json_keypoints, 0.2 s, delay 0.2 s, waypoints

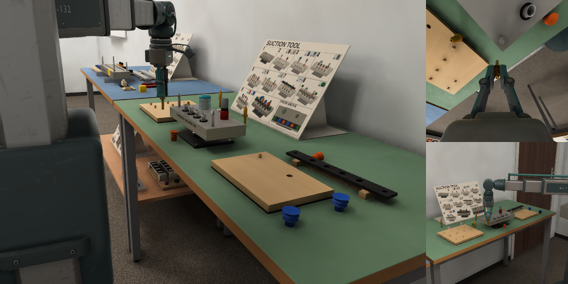R 568 -402 911, 0 0 -100, -82 57 0, 11. Base. Camera -490 -168 1109, 89 -34 -32, -35 -94 2
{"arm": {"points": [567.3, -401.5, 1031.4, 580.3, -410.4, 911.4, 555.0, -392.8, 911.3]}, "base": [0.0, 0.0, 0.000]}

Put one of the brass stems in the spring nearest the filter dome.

{"arm": {"points": [512.4, -434.3, 1101.4, 524.1, -442.3, 981.4, 501.2, -426.4, 981.3]}, "base": [-0.5, 0.2, 0.000]}
